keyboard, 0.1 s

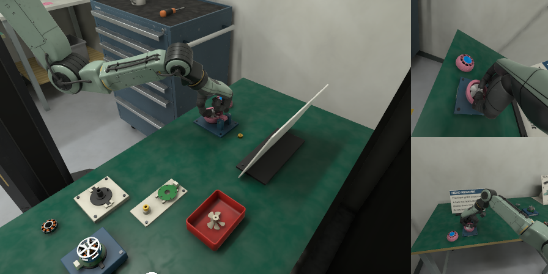R 33 534 731, 0 100 0, 89 0 46, 2, tips 23 40 129, 24 68 130, 8 54 76, -14 52 67. Base. Camera 569, 0 66 75, 100 -1 0

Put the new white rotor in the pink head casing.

> x2 thumb 0 -1 1 index 0 2 1
